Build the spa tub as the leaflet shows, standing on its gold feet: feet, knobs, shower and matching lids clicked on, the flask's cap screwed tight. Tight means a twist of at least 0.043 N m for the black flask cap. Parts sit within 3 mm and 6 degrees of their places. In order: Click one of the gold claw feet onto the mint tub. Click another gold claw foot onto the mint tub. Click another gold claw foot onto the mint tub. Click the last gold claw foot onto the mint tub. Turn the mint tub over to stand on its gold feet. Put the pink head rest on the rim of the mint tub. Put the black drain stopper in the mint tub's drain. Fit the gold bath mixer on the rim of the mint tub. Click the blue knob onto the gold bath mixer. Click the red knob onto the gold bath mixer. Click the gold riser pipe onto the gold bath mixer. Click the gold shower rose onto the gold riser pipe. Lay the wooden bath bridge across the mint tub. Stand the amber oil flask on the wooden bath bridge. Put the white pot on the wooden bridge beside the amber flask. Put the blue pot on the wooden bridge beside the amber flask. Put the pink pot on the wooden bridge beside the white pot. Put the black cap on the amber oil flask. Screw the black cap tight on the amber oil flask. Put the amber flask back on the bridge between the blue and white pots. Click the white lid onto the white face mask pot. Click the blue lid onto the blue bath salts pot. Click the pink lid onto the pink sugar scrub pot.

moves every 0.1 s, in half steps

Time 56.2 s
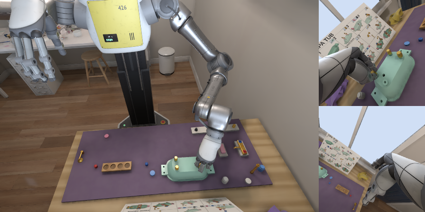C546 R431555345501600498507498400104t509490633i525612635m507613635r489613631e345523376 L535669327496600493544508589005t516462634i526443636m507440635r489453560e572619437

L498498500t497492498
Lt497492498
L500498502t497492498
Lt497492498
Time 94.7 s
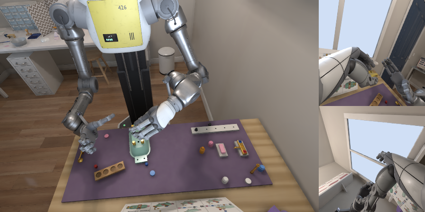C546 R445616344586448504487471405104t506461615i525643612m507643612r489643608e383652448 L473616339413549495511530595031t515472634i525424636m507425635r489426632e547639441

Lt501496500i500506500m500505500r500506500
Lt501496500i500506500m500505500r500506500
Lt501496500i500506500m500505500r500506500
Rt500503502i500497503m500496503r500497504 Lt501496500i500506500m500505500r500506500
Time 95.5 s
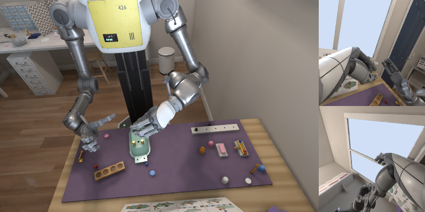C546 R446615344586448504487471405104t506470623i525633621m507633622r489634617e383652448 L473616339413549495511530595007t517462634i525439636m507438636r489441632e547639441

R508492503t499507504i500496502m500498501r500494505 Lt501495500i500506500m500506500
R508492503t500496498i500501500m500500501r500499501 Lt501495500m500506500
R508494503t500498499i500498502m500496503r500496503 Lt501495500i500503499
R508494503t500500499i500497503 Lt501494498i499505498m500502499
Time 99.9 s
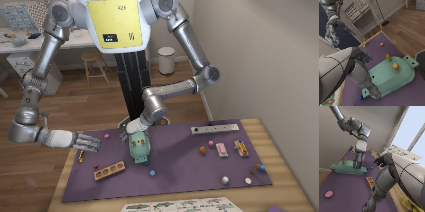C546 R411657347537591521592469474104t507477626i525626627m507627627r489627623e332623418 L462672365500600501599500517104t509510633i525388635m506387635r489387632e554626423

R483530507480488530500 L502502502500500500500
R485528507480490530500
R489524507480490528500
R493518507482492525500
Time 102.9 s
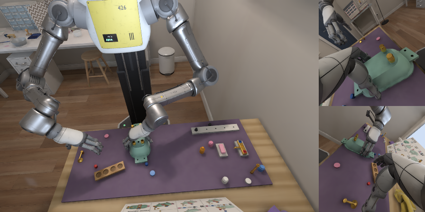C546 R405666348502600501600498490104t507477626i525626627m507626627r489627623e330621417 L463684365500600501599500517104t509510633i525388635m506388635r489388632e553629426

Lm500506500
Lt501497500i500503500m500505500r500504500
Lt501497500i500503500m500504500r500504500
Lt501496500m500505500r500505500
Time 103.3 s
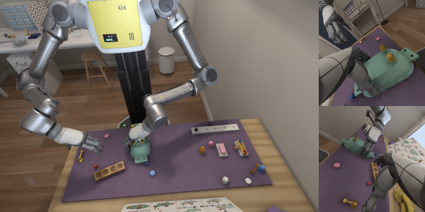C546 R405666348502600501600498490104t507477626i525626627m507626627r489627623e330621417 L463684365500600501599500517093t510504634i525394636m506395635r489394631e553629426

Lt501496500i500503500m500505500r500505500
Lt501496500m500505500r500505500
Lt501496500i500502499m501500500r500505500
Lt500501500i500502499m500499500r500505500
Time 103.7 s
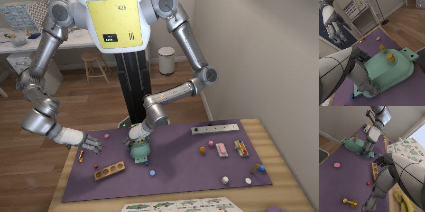C546 R405666348502600501600498490104t507477626i525626627m507626627r489627623e330621417 L463684365500600501599500517086t510500634i524398636m507398635r489400631e553629426

Li500503500r500499500
Li500506500r500499500
hold
Lt500492501m500502500r500501500
Lt501482501i500507501m500505500r500502500
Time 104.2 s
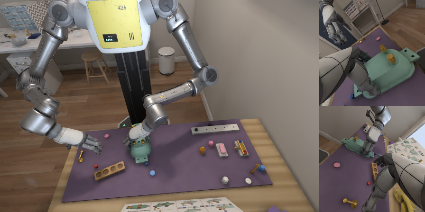C546 R405666348502600501600498490104t507477626i525626627m507626627r489627623e330621417 L463684365500600501599500517087t510502634i525401635m506398635r489399631e553629426

Lt501475501i500511501m500507500r500503500
Lt501477500i499512501r500503500
L500494502t501477500i499514501m500506500r500504500
R500498502500500498500 L500486502t500477500
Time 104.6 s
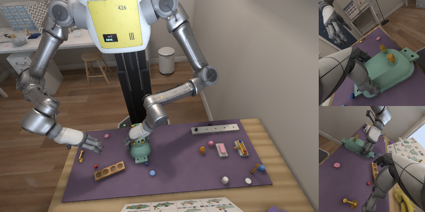C546 R405666348502600501600498490104t507477626i525626627m507626627r489627623e330621417 L463683365500600501599500517083t510499634i525400635m506399635r489400631e553629426

R500490502500500496500 L500476502t500478500m500507500
R500478504501498492500 L500468502498502502500t500478500
R500462504501496486500 L502454502498500506500t500478500i499514500
R500450504502494480500 L504440502495500514500t500477500e519492510
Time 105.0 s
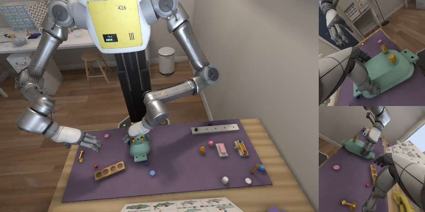C546 R405662348508600502599492492104t507477626i525626627m507626627r489627623e328620417 L463677365498600500599502517083t510499634i525401636m506400636r489400631e555627425

R500438504502492474500 L508428505492500521500t500477500
R502428504503490468500 L508418505490500527500t500477500m500506500
R506422506503488464500 L508410503487498531500t500477500
R507420507503488464500 L508406503487498533500t500477500
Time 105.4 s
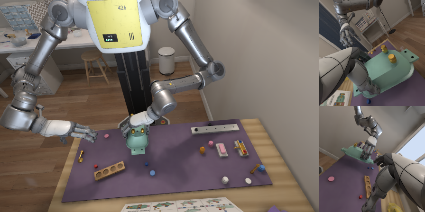C546 R407647349530595504595470499104t507477626i525626627m507626627r489627623e325617418 L464659365479598492596522516083t510499634i525401636m506400636r489401631e562624431

R509422507503488464500 L510408503487498533500t500477500
R515424507505488462500 L510410503487500535500t500477500
R519430510505488462500 L510416501487500535500t500477500
R523434512503488462500 L510416499487498533500t500477500e518492524
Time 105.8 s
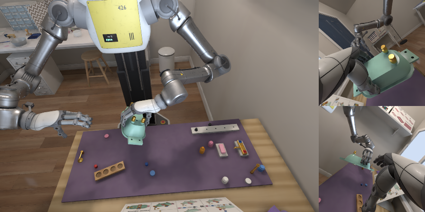C546 R412630350554584509584445506104t507477626i525626627m507626627r489627623e327618417 L465640365456588482588547513083t510499634i525401636m506400636r489401631e570621437

R527438514503488462500 L510418501489498533500t500477500e514496525
R529442516505488462500 L512420501487500535500t500477500e512498523
R533448517505488462500 L512426499487500535500t500477500
R537454519503488462500 L512428497487498533500t500477500
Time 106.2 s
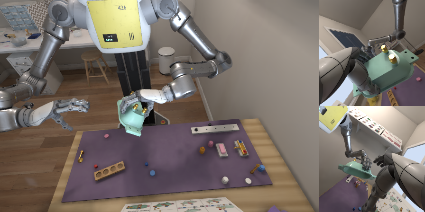C546 R418618353572568516567427510104t507477626i525626627m507626627r489627623e333623416 L467624364438574475575566509083t510500634i525401636m506400636r489401631e573620443

R541458519503488464500 L512432497487498533500t500477500r500504500
R542460521503488464500 L512434497487500533500t500477500
R544466522503488462500 L510438497487500533500t500477500
R544472522503488462500 L510444497487500533500t500476500
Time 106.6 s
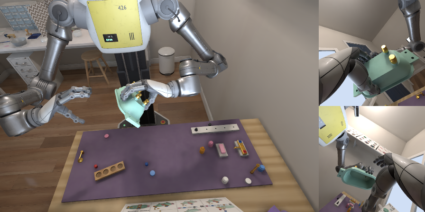C546 R429607358587543524541410514104t507477626i525626627m507626627r489627623e344630415 L469607363421551467554584502083t510500634i525402636m506401636r489401631e568626448

R546476522503488462500 L510452497487500535500t500476500
R546480522503488462500 L510460497487498533500t500476500i499512500
R548484522503488464500 L508468497487498531500t500476500
R546490522503488464500 L506476496490500529500t500476500
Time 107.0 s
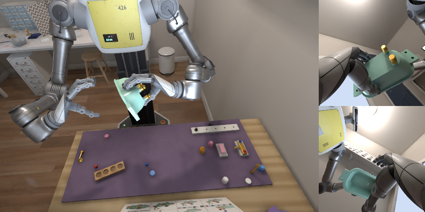C546 R440601362593517533513402515104t507477626i525626627m507626627r489627623e359637416 L472597361412527462532594493083t510500634i525402635m506401636r489401631e555637452

R541494519503490466500 L502484498492500523500t500476500
R535496517502490470500 L500490500493500517500t500476500
R527496512502492476500 L500492500495500514500t500476500
R519498510501494484500 L498496502497500510500t500476500
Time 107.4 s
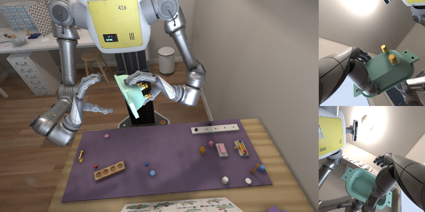C546 R447599366592497539492401513104t507477626i525626627m507626627r489627623e373641418 L472595361409513461519597488083t510500634i525402635m506401636r489401631e544643453

R509498507501496490500 L498498502498500506500t500476500
R506498504501498492500 Lt500476500
R502500504500498496500 L498496502500500502500t499476500
Lt499476500
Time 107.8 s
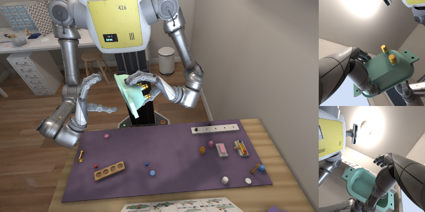C546 R449599367590490541483402512104t507477626i525626627m507626627r489627623e377642418 L472594360409509461515598487083t510500634i525402635m506401636r489401631e542644453

Lt499476500
R500498502 Lt499476500
Lt499476500
Lt499476500
Lt499476500
Lt499477500
R498498504 Lt499477500
R496498504 Lt499476500
Lt499476500
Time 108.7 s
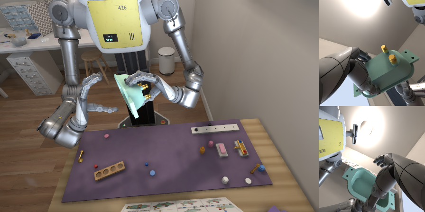C546 R449599367590490542483402512104t507477626i525626627m507626627r489627623e377642418 L472594360408509461515598487083t510500634i525402635m506401636r489401631e542644453

Lt499476500
Lt499476500
Lt499476500
R506498504 Lt499476500r500504501
R515496507498498500500e505496490 Lt499476500
R525496508498496500500e509494487 Lt499476500
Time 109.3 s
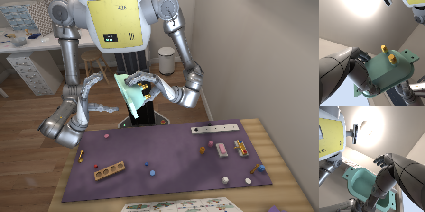C546 R451599367590490542483402513104t507477626i525626627m507626627r489627623e377642417 L472594360409509461515598487083t510500634i525402635m506401636r489401632e542644453

R531496511498496500500 Lt499476500r500503500
R535494515498496500500 Lt499476500r500502500
R537494519 Lt499476500
R533494519 Lt499477500r500503500
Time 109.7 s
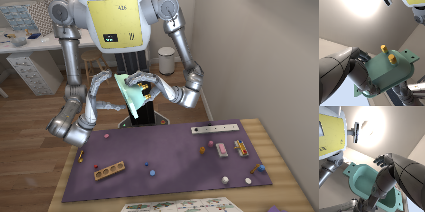C546 R458598370589491545483402513104t507477626i525626627m507626627r489627623e381642417 L472594360409509461515598487083t510500634i525402635m506401636r489401632e542644453

R523496514 Lt499477500
R515498509 Lt499477500
R507498507 Lt499476500
R504498504 Lt499476500
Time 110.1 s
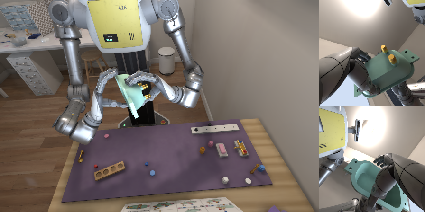C546 R462598372589491545483402513104t507477626i525626627m507626627r489627623e384642417 L472594360408509461515598487083t510500634i525402635m506401636r489401631e542644453

R500498504 Lt499476500
Lt499476500
Lt499477500
Lt499477500
Rt501504501i500496502m500497502r500496503 Lt499476500
Rt501505502i500494504m500495504r500495503 Lt499476500
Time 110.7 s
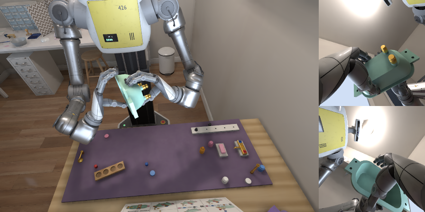C546 R463598372589491545483402513104t507477626i525625627m507626627r489626624e384643418 L472594360409509461515598487083t510500634i525402635m506401636r489401631e542644453

Rt501505502r500495503 Lt499476499m500505499
Rt500504502i500495503m500495503r500495503 Lt499477499
Rt500503502i500494503m500494503r500496503 Lt499476500
Ri500495503m500494503r500496503 Lt499476500
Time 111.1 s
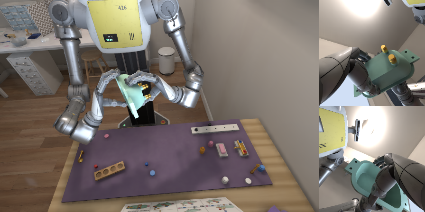C546 R463598372589491545483402513104t508483629i525618632m506619632r489619628e384643418 L472594360408509461515598487083t510500634i525402635m506401635r489401631e542644453

Rt500503502i500496503m500495503r500495503 Lt499476500
Rt500504502i500496502m500495502r500494502 Lt499476500
Rt501505503i500494502m500495502r500494502 Lt499476500
Rt500500499i500498501m500495501r500495501 Lt499476500
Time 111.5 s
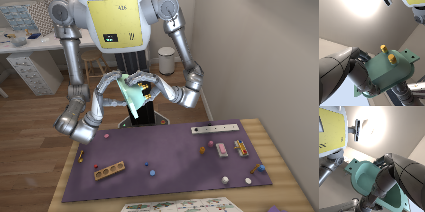C546 R463598372589491545483402513104t508484631i525614634m506612635r489613631e384643418 L472594360408509461515598487083t510500634i525402635m506401635r489401631e542644453

Rt500500499m500496500r500495500 Lt499476500
Ri500501500m500495500r500496500 Lt499476500
Rt499491496i500499500m500495500r500495500 Lt499476500
Rt499489494m500495500r500499500 Lt499476500
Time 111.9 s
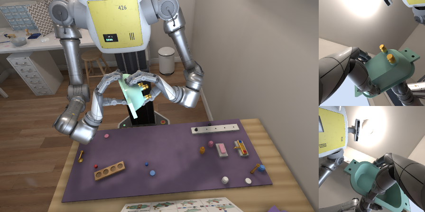C546 R462598372589491545483402513104t507479627i525615634m506606635r489607631e383643418 L472594360408509461515598487083t510500634i525402635m506401635r489401631e542644453

Rm500495500 Lt499476500
Rm500495500r500502500 Lt499476500m500504500
Rt500498499m500495500 Lt499476500
Rm500499500 Lt499476500
Rt499507504i499494502m500498500r500499500 Lt499476500
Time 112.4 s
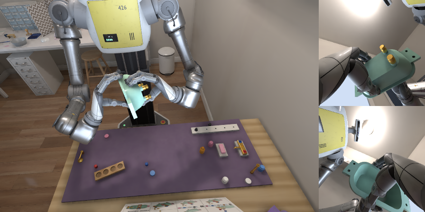C546 R462598372589490545483402513104t506469622i525612635m506601635r489608631e384643418 L472594360408509461515598487083t510501634i525402635m507401635r489402631e542644453

Rt499517508i499488503m500494500r500497500 Lt499476500
Rt498524510i499483504m500491500r500496501 Lt499476500
Rt498520508r500496501 Lt499476501
Rt497518507i499486502m500491499r500496500 Lt499475501
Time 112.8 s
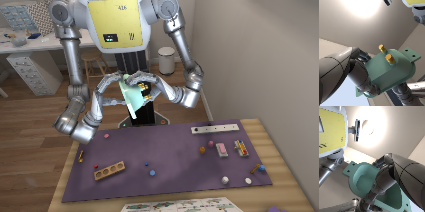C546 R462598372589491545483402513104t507479628i525607636m506599635r489604632e384642418 L472594360409509461515598487083t510501633i525403635m507402635r489402631e542644453

Rt497517506r500498500 Lt499475500r501502500
Rt497517506r500498500 Lt499474500
Rt497517505r500497500 Lt499474500
Rt497518505i499488502m500488499 Lt499475500r500502500
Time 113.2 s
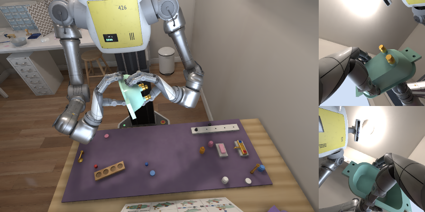C546 R462598372589491545483402513104t507480629i525604637m507598635r489602632e384642418 L472594360409509460515598487083t510501634i525403635m507402635r490402631e542644453

Rt499530504i499480499m500482498r500497500 Lt499475500
Rt499530504r500496500 Lt499475500
Rt499529504 Lt499475500i499510500
Rt498524502i498480500m499482498r500494501 Lt499475500
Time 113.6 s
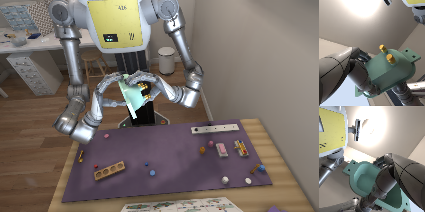C546 R462598372589491545484402513099t508485631i526603635m507598635r489603631e383642418 L472594360409509460516598487082t510501634i525403635m507402635r490402631e542644453

Rt497523502m499481498r500493501 Lt499475500
Rt497522502 Lt499475500
Rt497522502i499479501 Lt499488501i499505501m500502500r500501500
Rt496522502 Lt500501500i500501500m500501500r500501500
Rt496521502 Li500499500m500499500r500499500
Rt496521502
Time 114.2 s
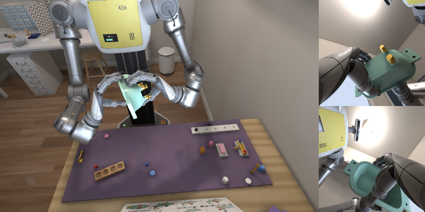C546 R462598372589491545484402513099t508485631i525603635m506597635r489603631e383643418 L472594360409509461515598487086t510503633i525402635m507401635r489401631e542644453

Rt495521502 Lt500499500i500499500m500498500r500498500
Rt495520501 Lt500501500i500498500m500498500r500498500
Rt495520501 Lt499504500i500495500m500495500r500494500
Rt494520501i499479501 Lt499507500i500491500m500492500r500491500
Rt494519501 Lt499504500
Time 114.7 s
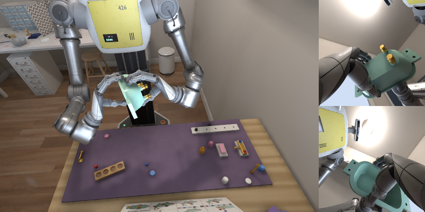C546 R463598372589491545483402513098t508486631i525603635m506597635r489603631e384643418 L472594360409509461515598487096t509508633i525395636m507395635r489395631e542644453

Rt494518501i499478501 Lt500500501r499496500
Rt494519501
Rt494519501 Lt500498500
Rt494519501
Rt494519501
Rt494519501r501493501 L504498504
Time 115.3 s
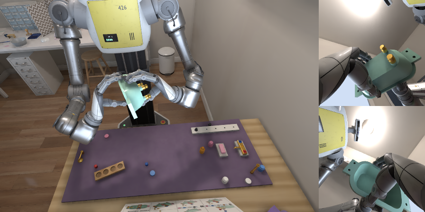C546 R463598372589491545483402513098t508486631i525603635m506597635r489603631e384643418 L472594360408509461515598487099t509507634i525392635m507392635r489391632e542644453

Rt494519501 L511498509
Rt494519501 L523496514
Rt494519501 L537496519e523492516
Rt494519501 L554494526
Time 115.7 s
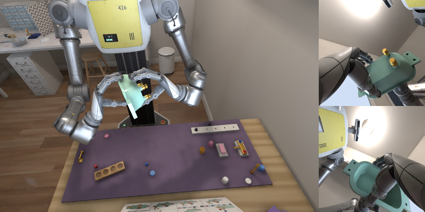C546 R462598372589491545483402513098t508486631i525603635m506597635r489603632e384643418 L477594363409509460515598487099t509507634i525392635m507392635r489391632e545644456

Rt494519501 L568492531
R500498502498500502500t494519501 L578486530
R498498502496498504500t494519501 L580482524e534484521
R498498500494496506500t494519501 L575482518e535482513
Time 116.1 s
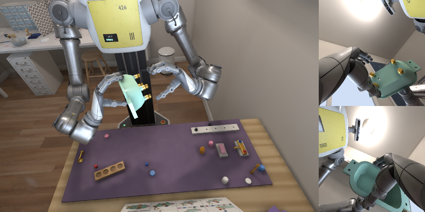C546 R463598372589493545485402514098t508486631i525603635m506597635r489603632e383642417 L494591369409509460515598487099t509507634i525392635m507392635r489391632e551641463

R498498498489494507500t494519501r500494501 L561484513
R502500498485494513500t494519501m500481499 L546486508
R506504496481492517500t494519501 L528490504
R510508497476488518500t494519501 L512494503
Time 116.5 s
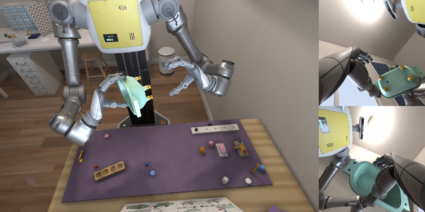C546 R464600371586506550493403524098t508486631i526603635m507597636r489603632e381638410 L505589370409509460515598487099t509507634i525392635m507392635r489391632e556639465

R516512495474488522500t494519501e489458439 L502496504
R520516496472488524500t494520501r500494501e477446432
R522520496472488524500t494520501e483446434
R522524498472488522500t494520501r500495501e502454446 L498498502
